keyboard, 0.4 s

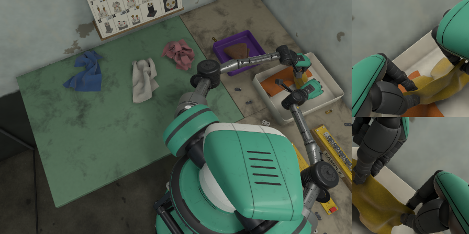R 621 1129 617, 43 86 27, 71 -51 48, 0, tips 14 35 125, 17 51 125, 7 45 62, -10 43 56, -22 41 51. L 582 1126 701, 17 99 -1, -93 16 -32, 0, tips 15 -38 125, 19 -53 126, 6 -45 63, -10 -43 56, -22 -42 51. Base. Camera 2042, 0 92 39, 100 0 0

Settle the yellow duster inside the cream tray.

R> a19 f16 s9 k1 j2 L> a20 f16 s10 k1 e1 j2
